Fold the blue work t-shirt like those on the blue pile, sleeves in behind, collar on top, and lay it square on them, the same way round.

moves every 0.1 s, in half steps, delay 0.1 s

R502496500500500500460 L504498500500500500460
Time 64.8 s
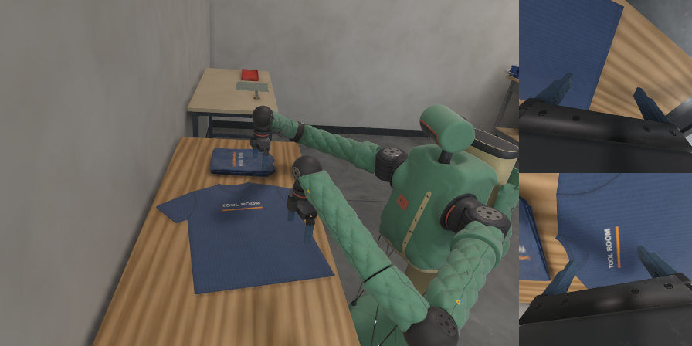C528 R512676601500600500533500406110e565674702 L543673479500600500533500406110e613671390

R500498500500502500500 L500498498500502500500
R496500500500506500500e498494498 L496500498500506500500e496492498
R490502503500512500500e498490498 L490504497500510500500e500480500
R485502506500516502500e498490498 L485506496500516502500e500482500
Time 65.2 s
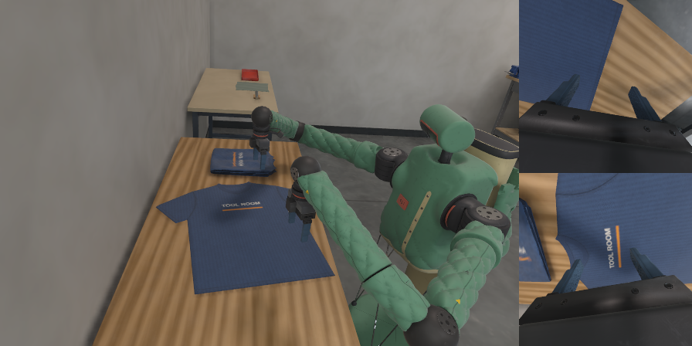C528 R510677601500600500529500404070e565672702 L541673479500600500530499404070e613668389

R479506506500520502500e498490498 L481510496500520502500e498484502
R473510507500524500500e498484498 L475510497500524500500e498474502
R469512511500526500500e496488496 L471512495500528500500e496470504
R465512512500530500500e491500495 L467516494500532500500e495470507
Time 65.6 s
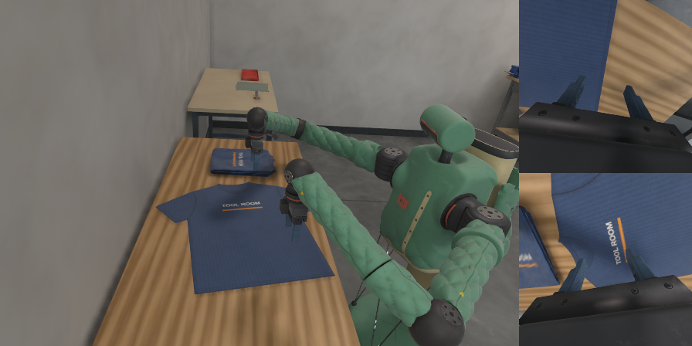C528 R504679604500600500512500401070e566669703 L536676479500600499512499401070e614662389

R463514512500534500500 L465516494502534500500e497466506
R461514512500534502500 L465518494502534502500e495466509
R461514512500534502500 L465516494500534502500e491472511
R461512512500534502500 L465514494500534502500e489472513
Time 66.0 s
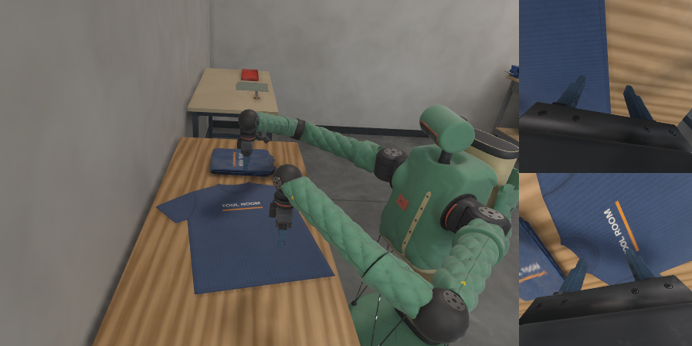C528 R495683607500600500487500401070e565670703 L527681478500600500487500401070e614654390

R461514512500534500500 L465516494500534500500e482486518
R463514512500534500500 L465518494500532500500e478504519
R461514512500534502500 L463518494500534502500
R461514512500534502500 L463518496500534502500
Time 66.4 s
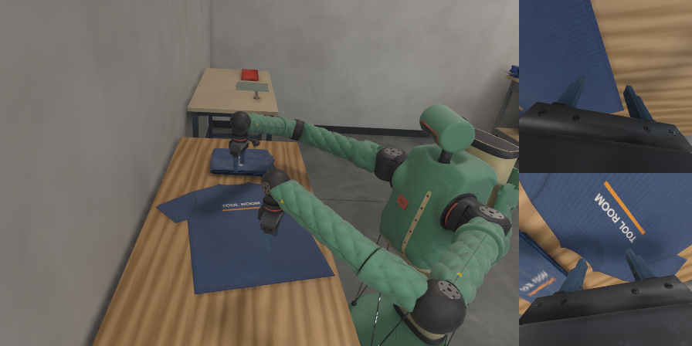C528 R486687609500600500463500407070e564671701 L519685476500600500463500407070e611652392

R461514514500534500500 L465518496500534502500
R461514514500534500500 L465518494500534500500
R461514512500534502500 L463516494500534500500
R461512510500534502500 L463516494500534502500
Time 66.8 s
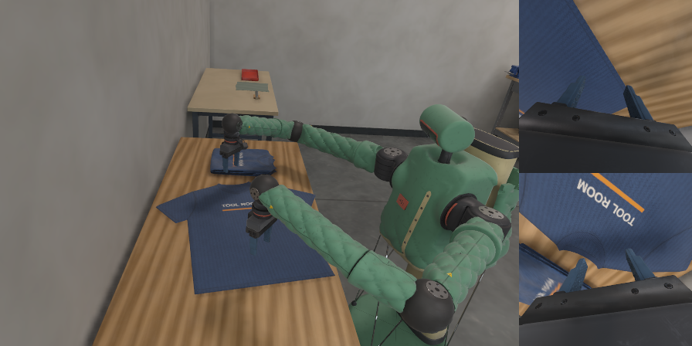C528 R478691612500600500441500419070e562672699 L511689475501600500441500419070e607656396

R461514512500536502500 L465518494500534502500
R461514512502534502500 L465518494500534502500
R461514514502534500500 L465516496500534500500e473512527
R461514512500534500500 L465516494500534500500e471510529
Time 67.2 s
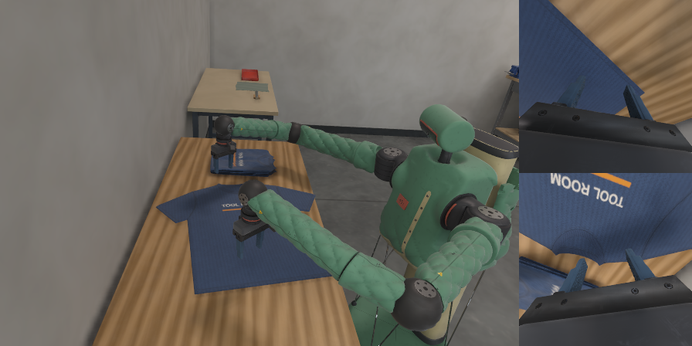C528 R469694615501600500422501437070e560673696 L503694474500600500422501437070e603658399

R461514512500534502500 L465516494500534502500e471510529
R461514512500534502500 L463518494500534502500
R463510512500532502500 L465514494500532502500
R467510512500530500500 L471514495498530502500
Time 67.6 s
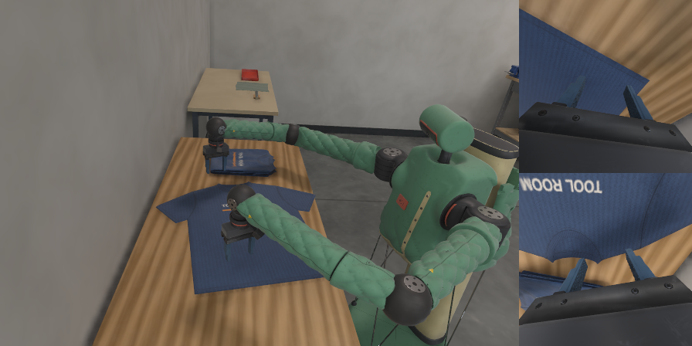C528 R460698618500600500409500458070e557675693 L495698473500600501409500458070e599659403

R473508509500526500500 L475512497498526500500
R479506506500520502500 L479510496500520500500
R485504506500516502500 L485506496500516502500
R488502503500512502500 L490504497500512502500
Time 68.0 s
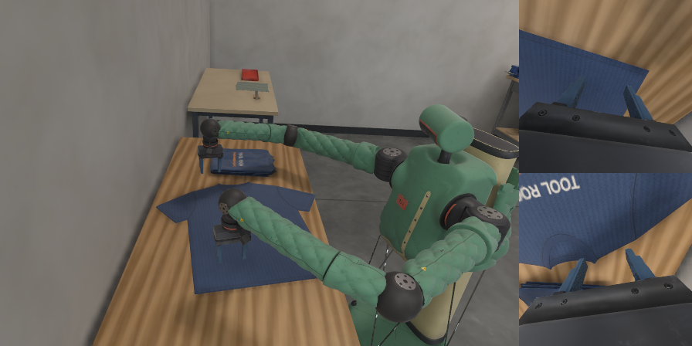C528 R454701620500600500404500473070e555675691 L490700473500600500404500473070e597661406

R494498503500508500500 L494500499500508500500
R498496500
hold
hold
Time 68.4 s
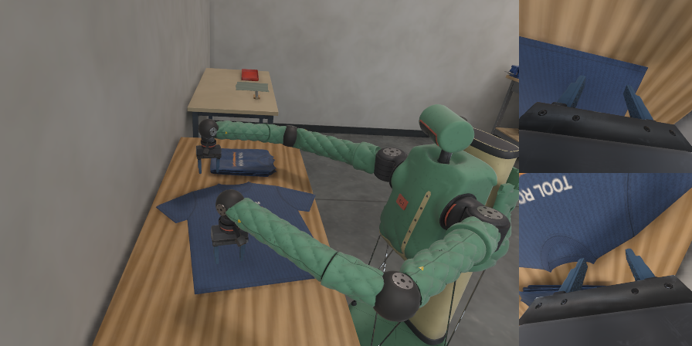C528 R453701621500600500403500477070e555675690 L488701473500600500403500477070e596661407

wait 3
R506494497 L504494500
R506492497 L506494499
hold
hold
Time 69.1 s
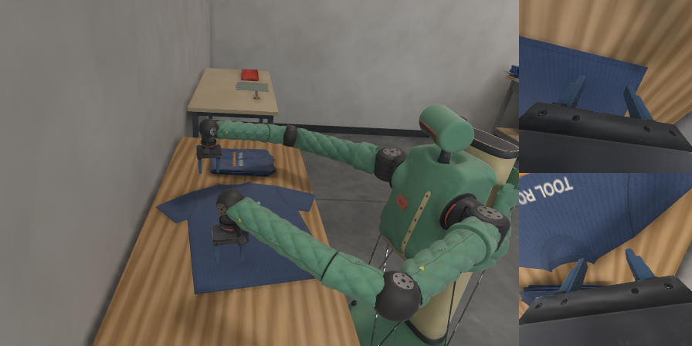C528 R454700620500600500403500477070e555675691 L489700473500600500403500477070e596661407

hold
R502508498 L502508498
R502522498e495506492 L502520496
R500534500 L500536496e489522511
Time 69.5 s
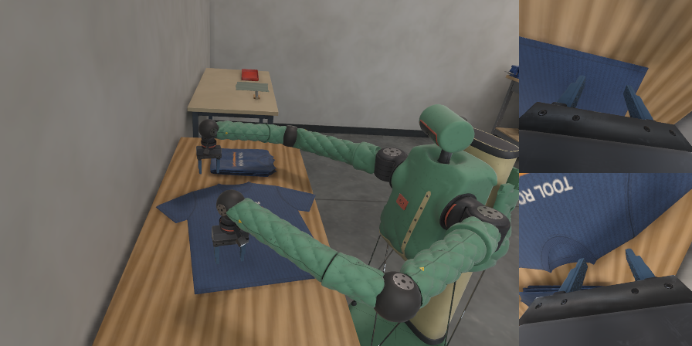C528 R453703620500600500403500477070e555676691 L489703472500600500403500477070e597662407

R498540500500500502500 L500542496e489524511
R498546500 L500546496e495530507
R500546500e493522489 L500550496e495534509
R500544500 L500546496
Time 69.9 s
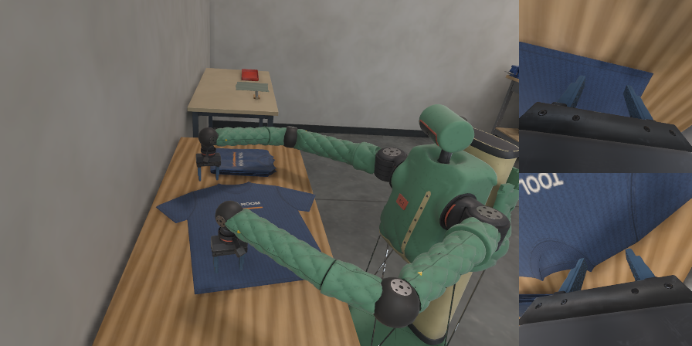C528 R453714620500600500403500477070e556677692 L488714472500600500403500477070e597666406

R500550500 L501550494
R498534500 L500534496
R500526498 L502526498
R502512498 L502512498500500502500
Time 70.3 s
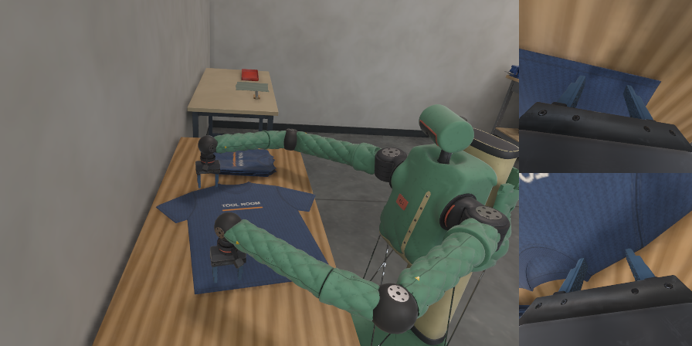C528 R452722620500600500403500477070e556681692 L487722471500600500403500477070e597671406

hold
R502496500
R502496500
L502498500
hold
